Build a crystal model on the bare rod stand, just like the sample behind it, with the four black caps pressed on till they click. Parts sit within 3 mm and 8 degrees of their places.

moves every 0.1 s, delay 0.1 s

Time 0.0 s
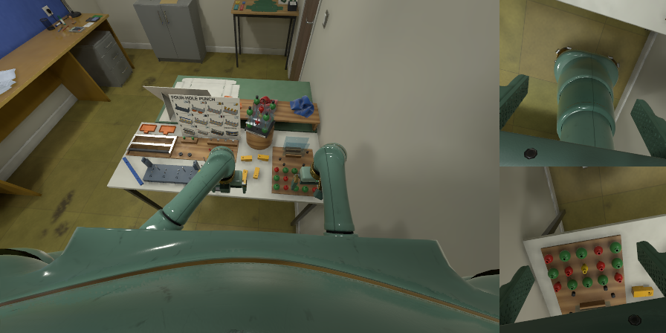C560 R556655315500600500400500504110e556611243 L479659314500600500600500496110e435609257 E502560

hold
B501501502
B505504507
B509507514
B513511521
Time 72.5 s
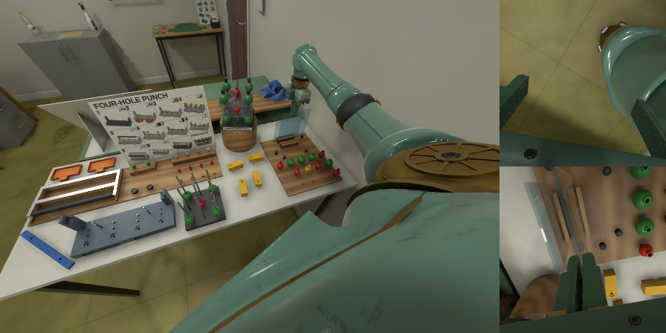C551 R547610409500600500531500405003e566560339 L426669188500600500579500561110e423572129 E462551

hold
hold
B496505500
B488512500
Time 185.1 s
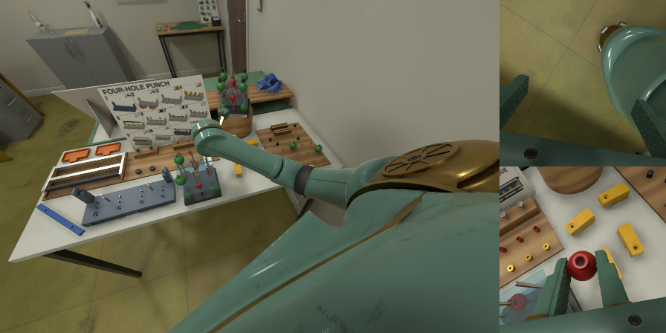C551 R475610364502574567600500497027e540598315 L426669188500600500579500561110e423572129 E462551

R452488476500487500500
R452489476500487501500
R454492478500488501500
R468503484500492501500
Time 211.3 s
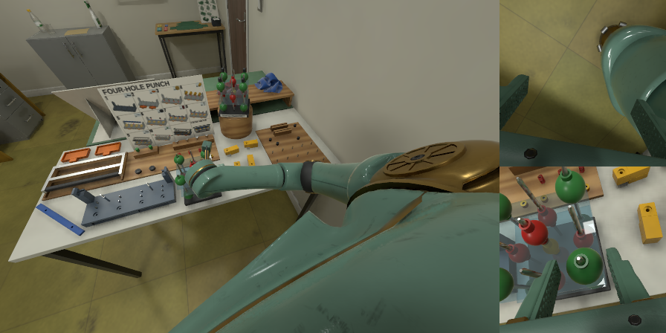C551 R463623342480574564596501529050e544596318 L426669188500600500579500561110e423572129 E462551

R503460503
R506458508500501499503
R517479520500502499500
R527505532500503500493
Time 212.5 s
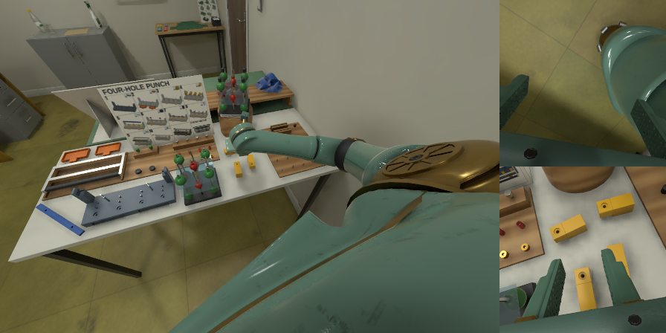C551 R492623378488575565598500518040e568583326 L426669188500600500579500561110e423572129 E462551

R532520538501503500500
R532520538501504500500
R532521538500504501500
R531520538500503501500
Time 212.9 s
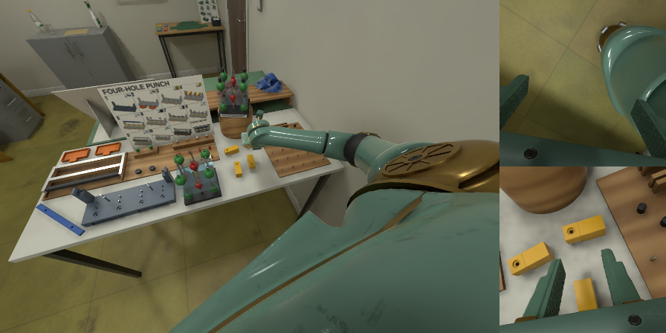C551 R505632394492574566599500513040e574579327 L426669188500600500579500561110e423572129 E462551

R531520538500503500500
R531519538500504500500
R530519537500504500500
R529518535500503500500
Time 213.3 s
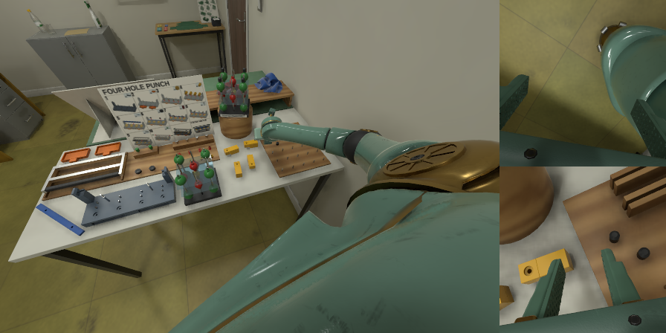C551 R519640411495574567600500507040e574578328 L426669188500600500579500561110e423572129 E462551

R522514527500502500500
R515509518
R507505508500501500500
hold
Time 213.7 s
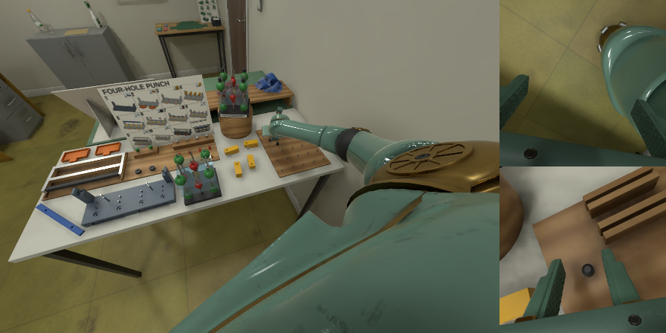C551 R528646422497575567600500505040e569578330 L426669188500600500579500561110e423572129 E462551

hold
hold
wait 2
R500508500500500500489
R500516500500500500488
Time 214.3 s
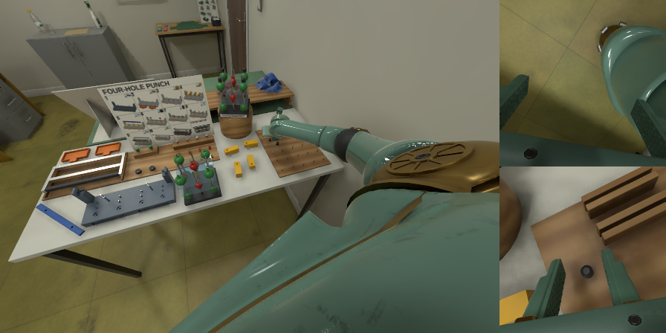C551 R528646422497575567600500504040e568578330 L426669188500600500579500561110e423572129 E462551

R500517500
R500514499
R500509499
R500504500
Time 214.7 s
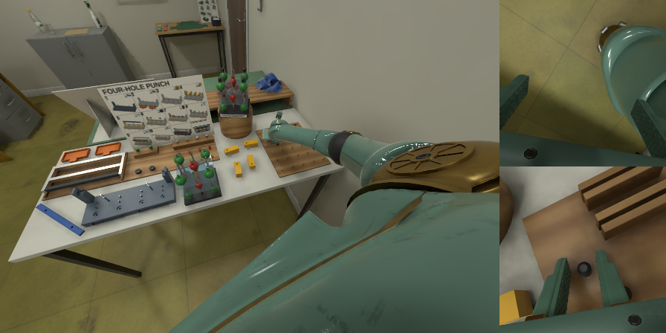C551 R528653422497575567600500504028e564580329 L426669188500600500579500561110e423572129 E462551

R500501500
hold
R500500500500500500479
hold
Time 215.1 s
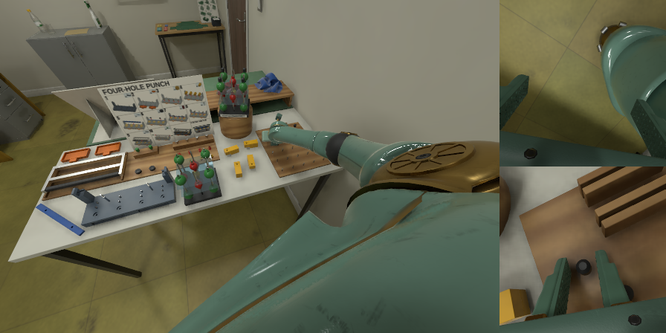C551 R528654422497575567600500504028e563581329 L426669188500600500579500561110e423572129 E462551

hold
hold
hold
hold
R500486499
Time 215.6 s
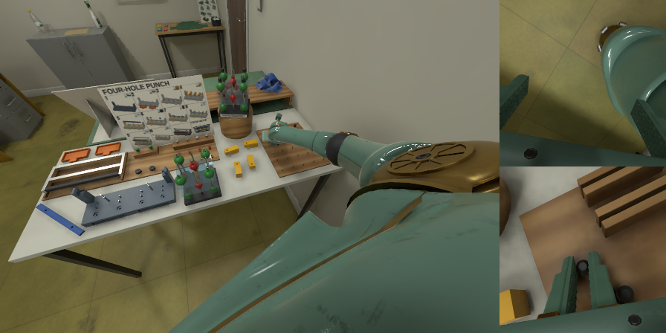C551 R528654422497575567600500504013e563581329 L426669188500600500579500561110e423572129 E462551

R499471499
R494461495
R485460490
R473468482
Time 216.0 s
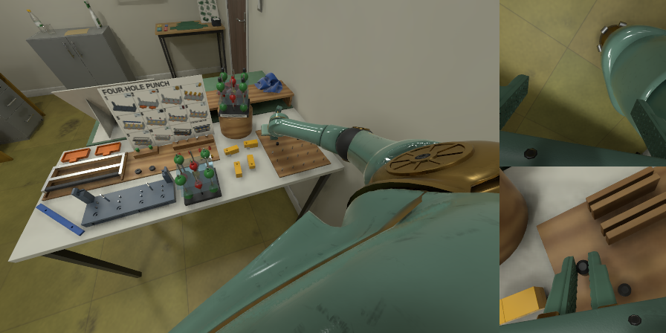C551 R526642420497574567600500504013e569577330 L426669188500600500579500561110e423572129 E462551

R462478476
R457484473
R457485472
R457484472
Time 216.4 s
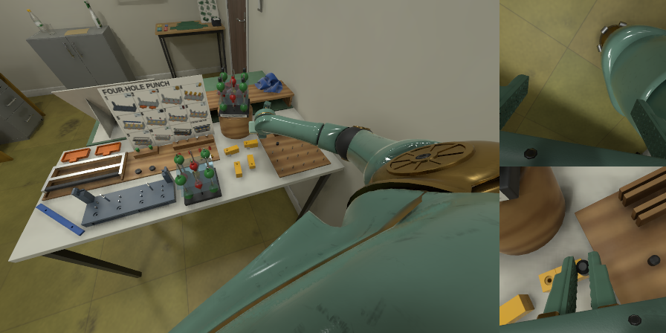C551 R510632410497574567600500505013e569577330 L426669188500600500579500561110e423572129 E462551

R458484473
R458484473
R457484472
R458485472500501500500
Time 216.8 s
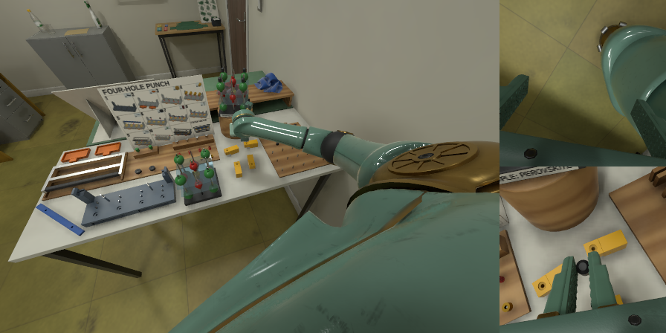C551 R492626398497574567600500504013e560581330 L426669188500600500579500561110e423572129 E462551

R458486472
R457486472
R457485472
R458485472
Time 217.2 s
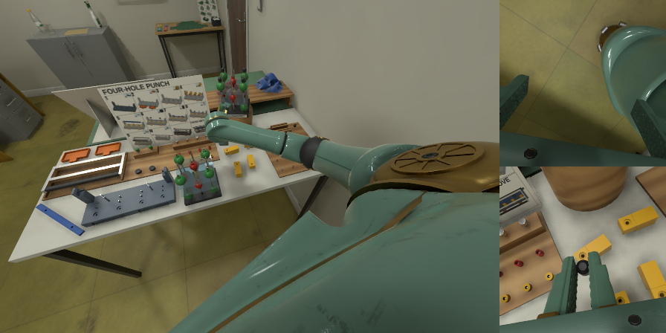C551 R473619386497574567600501504013e546584329 L426669188500600500579500561110e423572129 E462551

R458485472
R458484472
R458485472
R458485472
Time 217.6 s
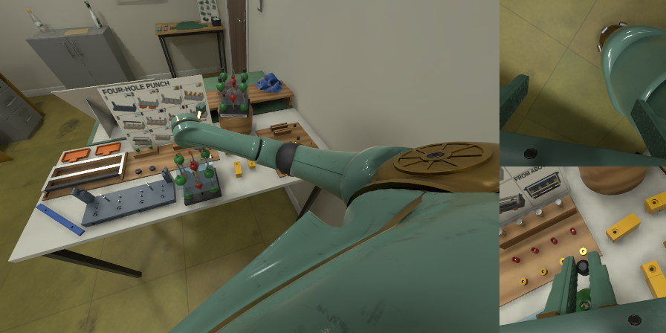C551 R455613374497575567600500504013e528586325 L426669188500600500579500561110e423572129 E462551

R458485473
R459487473
R462491475
R475502483
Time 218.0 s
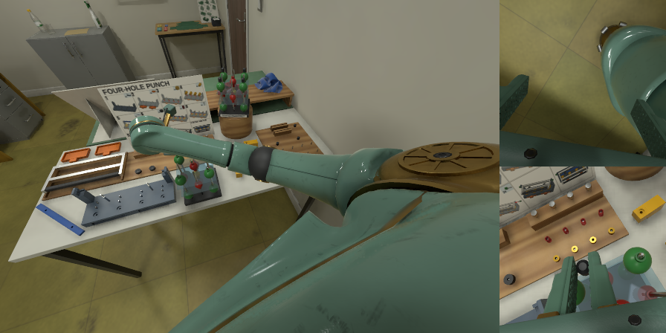C551 R437607363498575567600500503013e510583318 L426669188500600500579500561110e424572129 E462551

R488511491
R497510497
hold
hold
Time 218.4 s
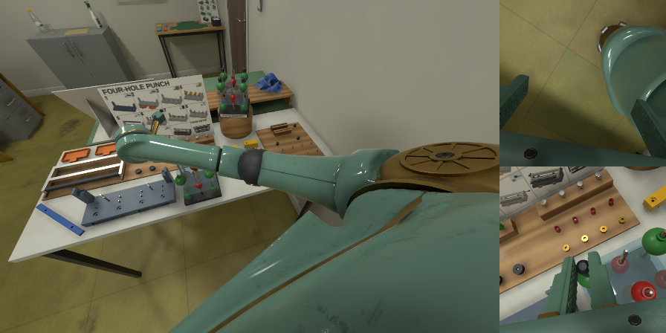C551 R432610359497574567600500504013e504581315 L426669188500600500579500561110e423572129 E462551

R500500500
hold
R500500500
R501502500
R501504500
R501505500
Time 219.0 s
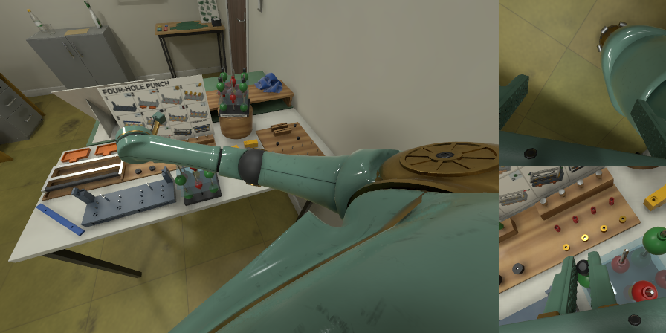C551 R432611359497574567600500504013e504581315 L426669188500600500579500561110e423572129 E462551

R501505500
R501505500
R501505499
R500505499
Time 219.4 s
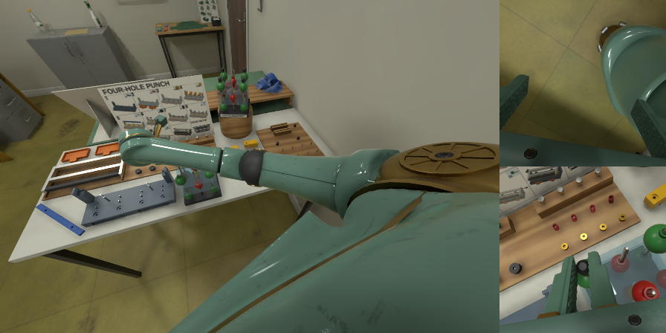C551 R432613359497574567600500504013e505582315 L426669188500600500579500561110e423572129 E462551

R500506500
R500506500
R501507500
R500500500500500500500
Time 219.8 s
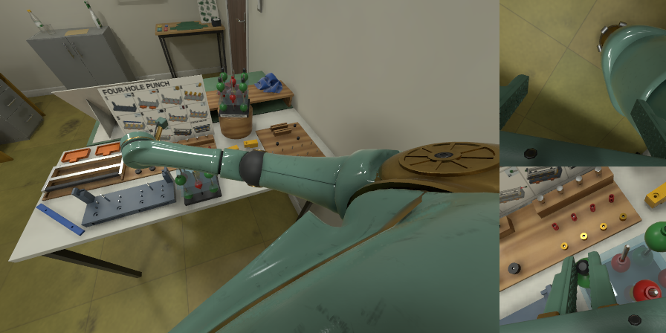C551 R432615360497574567600501504013e504582315 L426669188500600500579500561110e423572129 E462551

hold
R500499500
R500499500500500500500
hold
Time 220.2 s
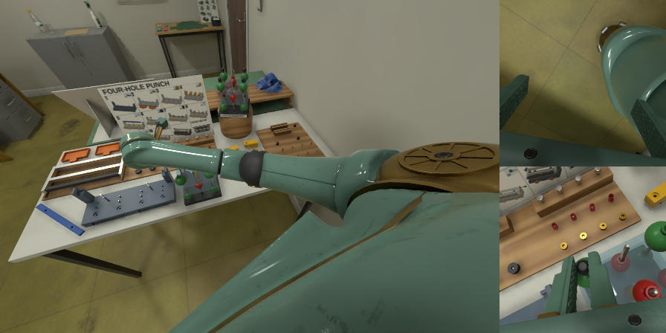C551 R432615359497574567600500504013e505583314 L426669188500600500579500561110e423572129 E462551

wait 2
R501499500
hold
R501498500
R501499500
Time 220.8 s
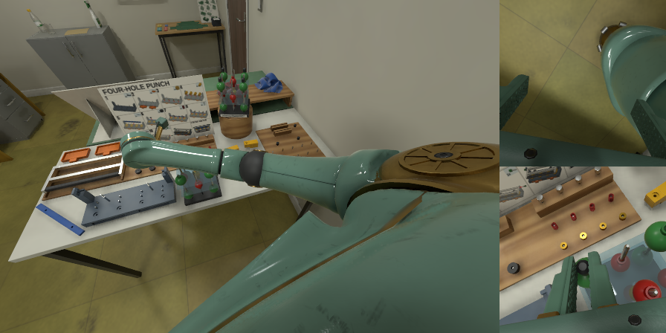C551 R432615359497574567600500504013e505583314 L426669188500600500579500561110e424572129 E462551

hold
hold
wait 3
R501499500500500500514
R501499500500500500509
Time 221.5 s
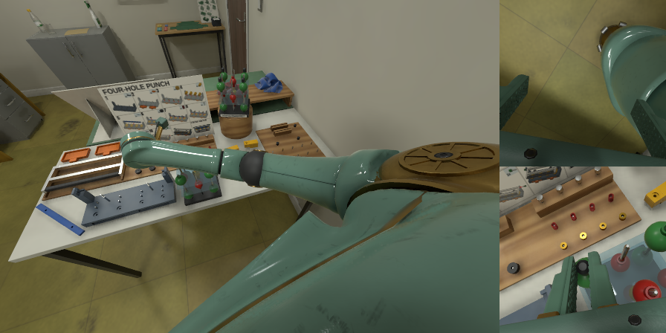C551 R432615359497574567600500504013e505583314 L426669188500600500579500561110e424572129 E462551

hold
hold
R500493499
R501478500
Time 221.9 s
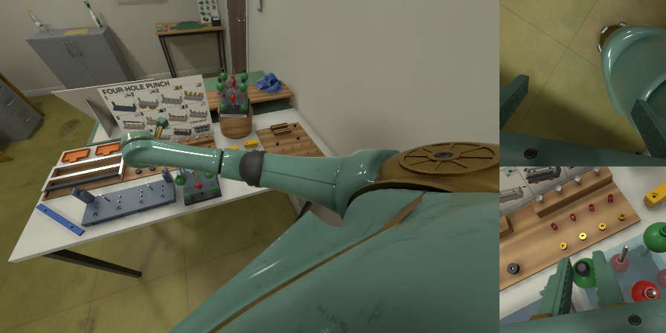C551 R432614359498574567600500503022e505583315 L426669188500600500579500561110e423572129 E462551

R510474505500500500504
R527483514500499500500
R541496522500499500503
R547506526500499500500
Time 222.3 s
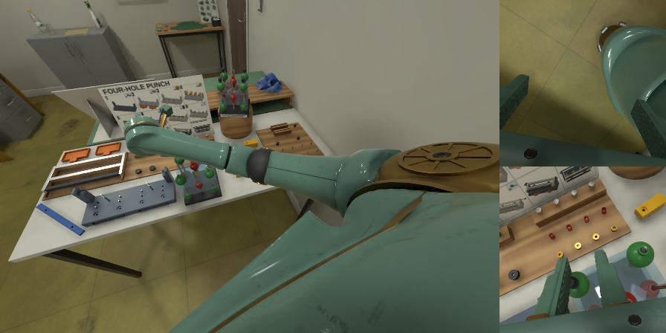C551 R440606363496574567600501505029e509583317 L426669188500600500579500561110e424572129 E462551

R548511526500498500503
R548512525
R547512525500499499504
R548512525500498499500
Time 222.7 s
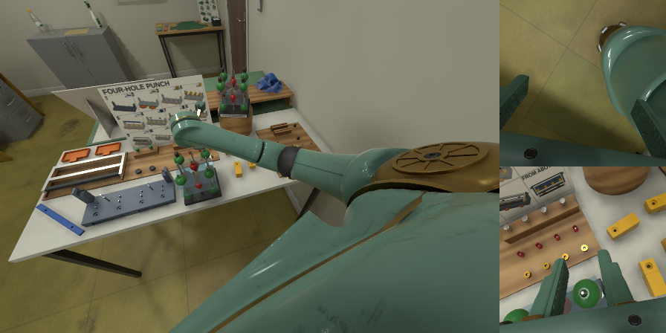C551 R460611374495574567600501507036e529588324 L426669188500600500579500561110e423572129 E462551

R548512525
R548513525500498500500
R547513524500498500504
R547512524
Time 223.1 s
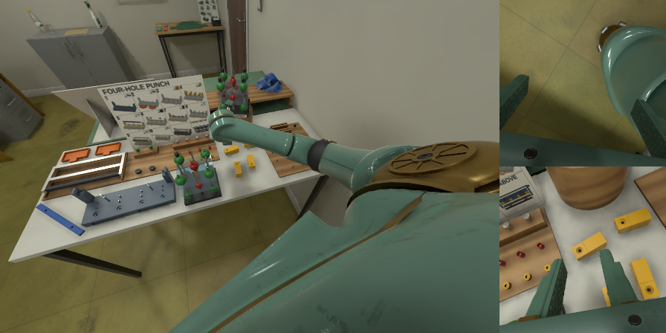C551 R481616385493574567599500510040e550586328 L426669188500600500579500561110e423572129 E462551

R547512524500499500500
R547512525500498500500
R547512525500498500500
R548512524500498500500
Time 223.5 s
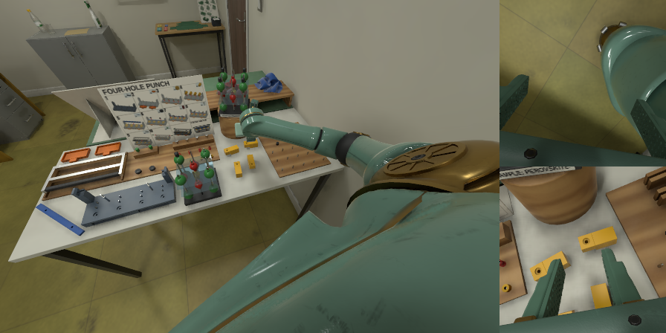C551 R501622395492574567599500512040e569580328 L426669188500600500579500561110e423572129 E462551

R547511524500498500500
R548511525500498500500
R547513525
R547514525500498500500
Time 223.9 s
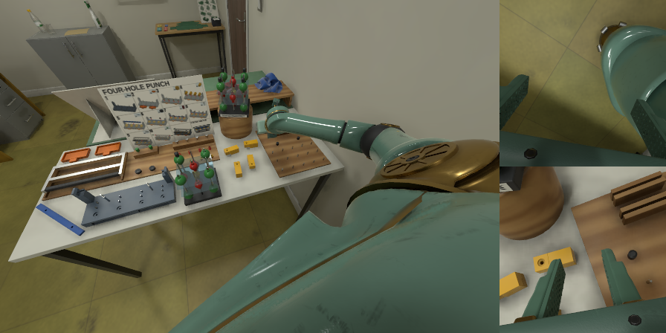C551 R521627406490574566599500515040e582572327 L426669188500600500579500561110e423572129 E462551

R539522520
R527535513500499500500
R513540506
R504532502
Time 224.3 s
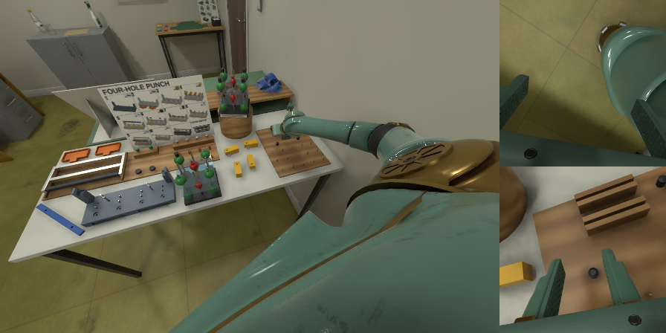C551 R536639413489574566599500517040e586571325 L426669188500600500579500561110e423572129 E462551

R501520500
hold
R499502498
R499500499
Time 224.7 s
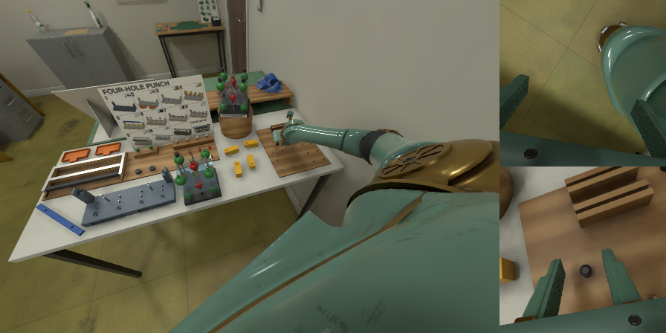C551 R537646414488574566599500517040e583575325 L426669188500600500579500561110e423572129 E462551

hold
R499504500500500500489
R500511500
R500515501500500500496
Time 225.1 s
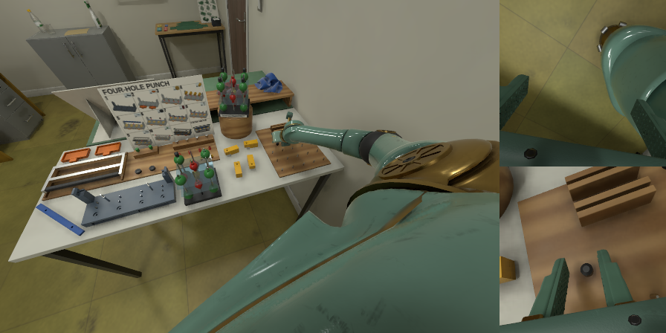C551 R537648414488574566599500517029e582576325 L426669188500600500579500561110e423572129 E462551

R500515500
R500511500
R500506500
R500502500
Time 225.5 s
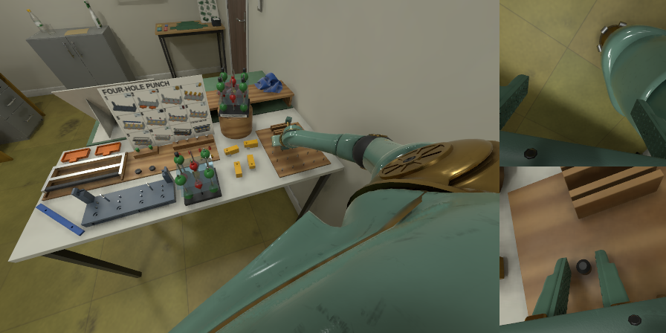C551 R537653414488574566599500517027e579579324 L426669188500600500579500561110e423572129 E462551

hold
hold
R500499500500500500479
hold
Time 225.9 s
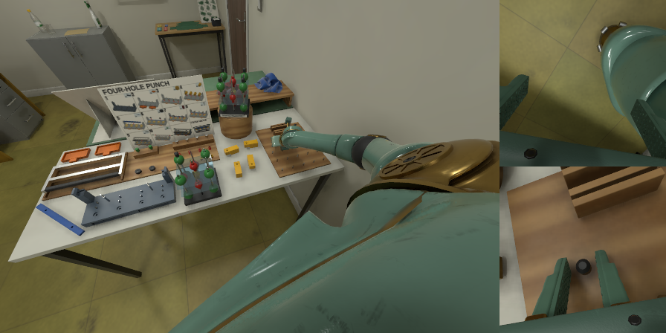C551 R537654414488574566599500517025e579579324 L426669188500600500579500561110e423572129 E462551

hold
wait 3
R500486500
R499471499
R493460495500499500500
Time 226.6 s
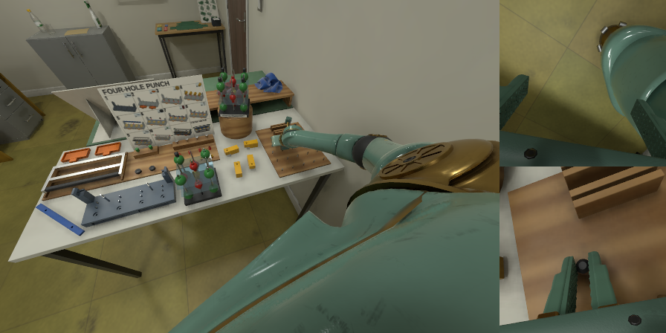C551 R537651414488574566599500517014e580578324 L426669188500600500579500561110e423572129 E462551

R484458490
R471466483500498500500
R460476477499497500500
R455481475499497500500
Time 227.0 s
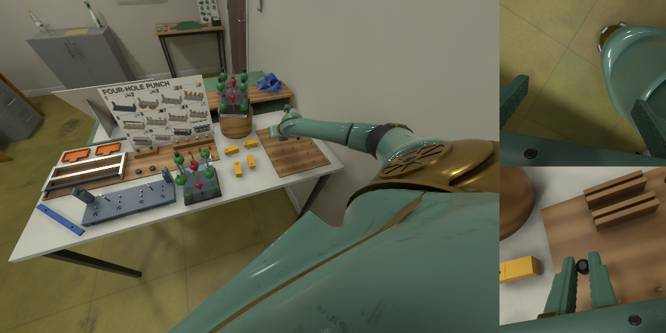C551 R530635410487574566598500519014e585571325 L426669188500600500579500561110e423572129 E462551

R454482474500497500500
R454482473500496500500
R456482474500496500500
R456482474500497501500
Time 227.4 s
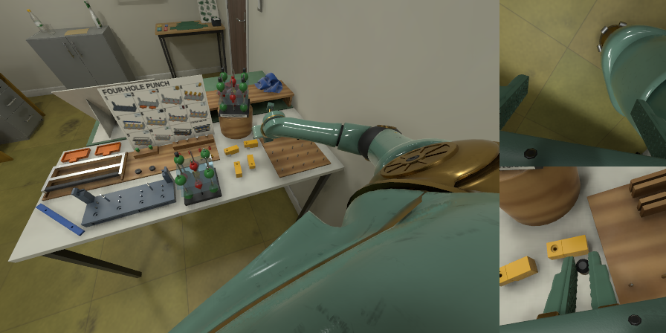C551 R511627399484574565597500524014e581574327 L426669188500600500579500561110e423572129 E462551

R456482473500497501500
R456481474500497500500
R457481474500497500500e468514502
R456481474500497500500
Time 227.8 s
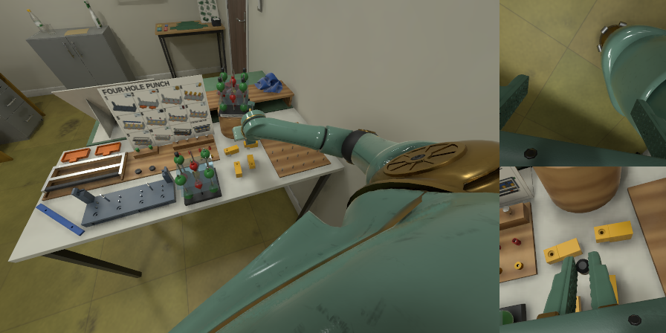C551 R492619388481574564596500528014e570579329 L426669188500600500579500561110e423572129 E462551

R457481474500497500500
R457481473500496500500
R457481473500496500500
R457483474500497500500
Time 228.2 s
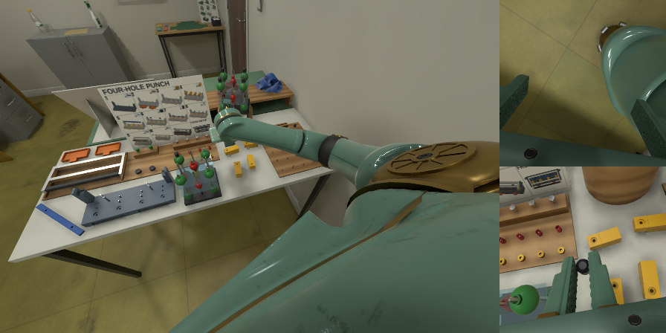C551 R473611376478574563594500533014e555583329 L426669188500600500579500561110e423572129 E462551

R460487476500497500500
R472499484
R487511492
R496510497
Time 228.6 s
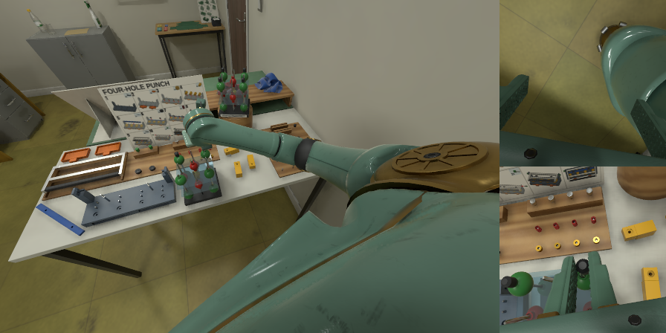C551 R457607367475574562593500537014e540585328 L426669188500600500579500561110e424572129 E462551

R500504499
hold
hold
hold
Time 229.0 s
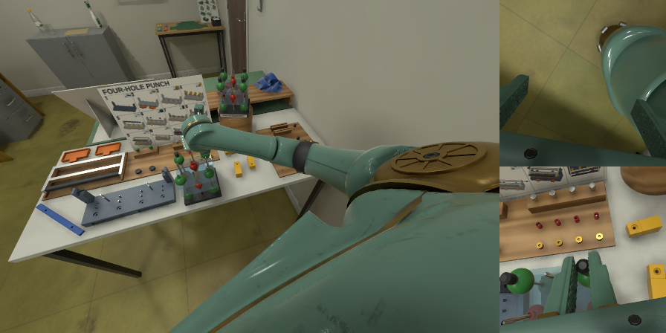C551 R455610366475574562593500537014e539586327 L426669188500600500579500561110e423572129 E462551

R500502501
R500504501
R500505500
R500505499
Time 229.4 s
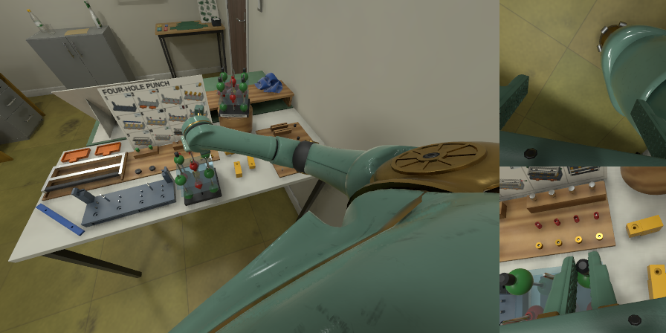C551 R455611366475574562593500537014e539586327 L426669188500600500579500561110e423572129 E462551

R500505500
R500505500
R500506500
R500506500
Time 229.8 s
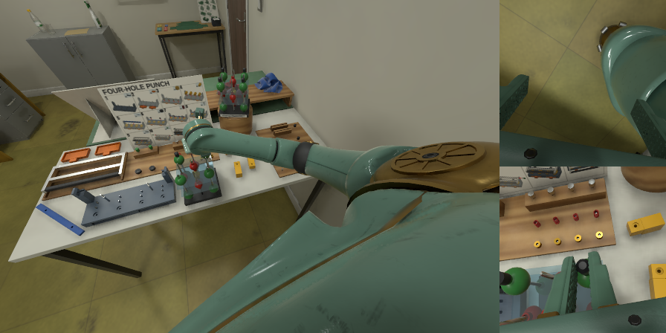C551 R455613366475574563593500537014e539587327 L426669188500600500579500561110e423572129 E462551

R500506500
R500505500
R500508500
R500500500
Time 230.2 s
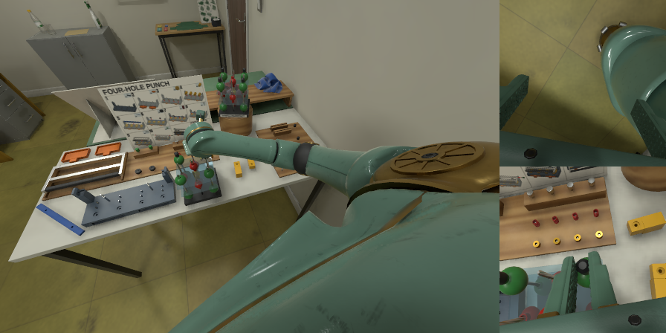C551 R455614367475573563593500537014e540587327 L426669188500600500579500561110e423572129 E462551

hold
hold
hold
hold
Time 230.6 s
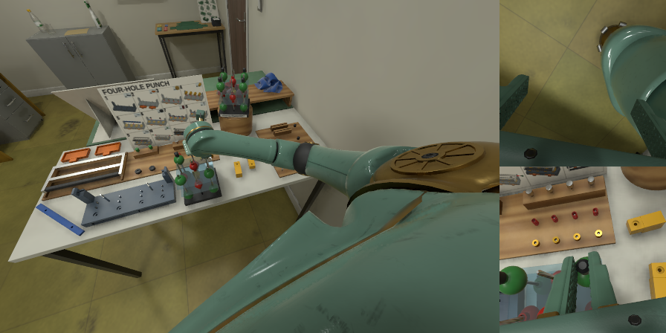C551 R455615366475574562593500537014e540587326 L426669188500600500579500561110e423572129 E462551

hold
hold
R499499500
hold
R499498500
hold
R500500500500500500500
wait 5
R499500500500500500514
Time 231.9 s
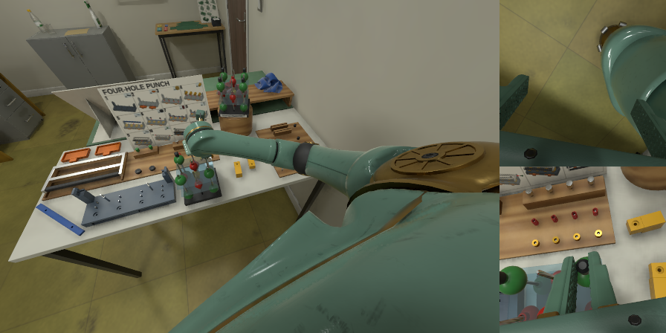C551 R455615366475574562593500537014e540587326 L426669188500600500579500561110e423572129 E462551

R499500500500499500509
R500498500
R501487500
R503475502500501500503
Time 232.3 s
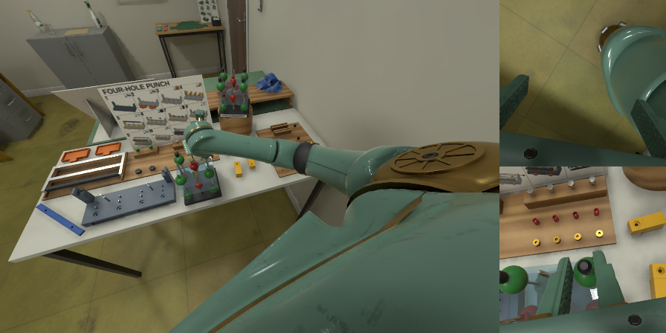C551 R455614366475574562593500538023e540587326 L426669188500600500579500561110e423572129 E462551

R516478509500503501500
R532491517500505500503
R543505522499506500500
R546513524499507500503
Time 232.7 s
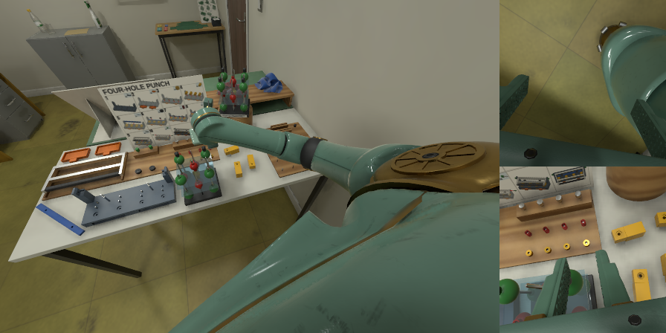C551 R465607371478574563594500533029e545585329 L426669188500600500579500561110e423572129 E462551

R545517524500507500500
R545517524501507500503
R546517524500508500500
R546517524500508500503
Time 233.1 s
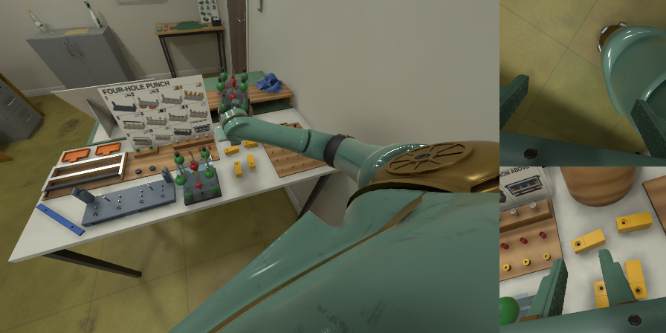C551 R484614382484574565597501523035e561582329 L426669188500600500579500561110e423572129 E462551

R546517524500507500500
R545516524500507499500
R546517524500507499500
R546517524500507500500
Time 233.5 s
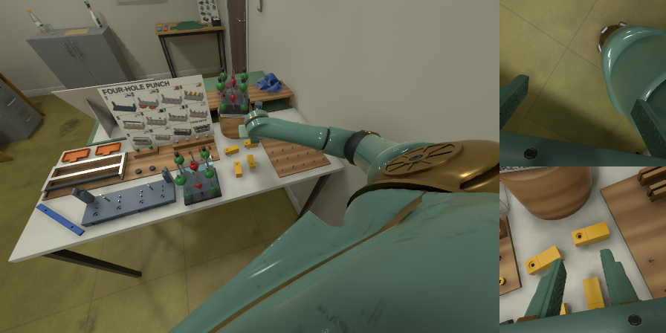C551 R504622392492574566599500512038e574578327 L426669188500600500579500561110e423572129 E462551

R546517524500507500500
R545517524500507500505
R545517524500507500500
R545516524500507500500
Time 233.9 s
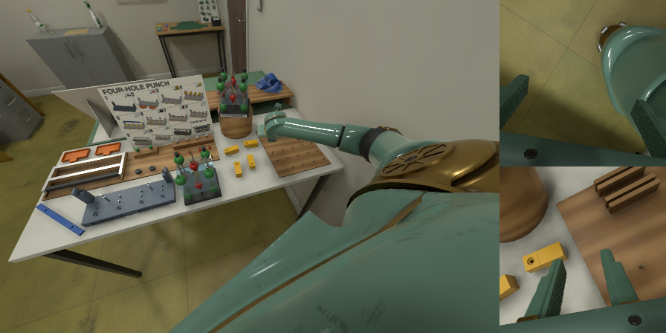C551 R524630402499575567600500501038e582574326 L426669188500600500579500561110e423572129 E462551

R546517523500507500500
R546516523501507500497
R546516523500507500500
R546517523500507500500
